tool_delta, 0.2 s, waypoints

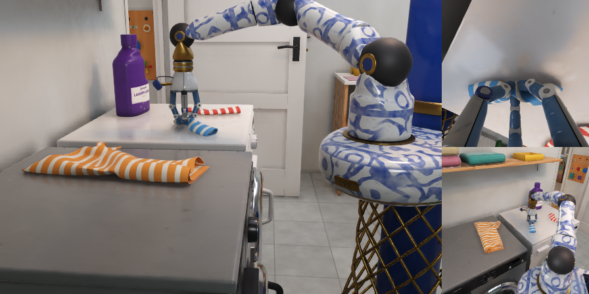R -113 293 1314, 0 100 0, -9 0 100, 7, tips 0 -9 147, 10 6 147, -12 7 144. Camera 1181, 0 28 96, 100 1 0

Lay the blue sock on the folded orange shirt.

R505486445500501498516t500527482i466480472m526485481
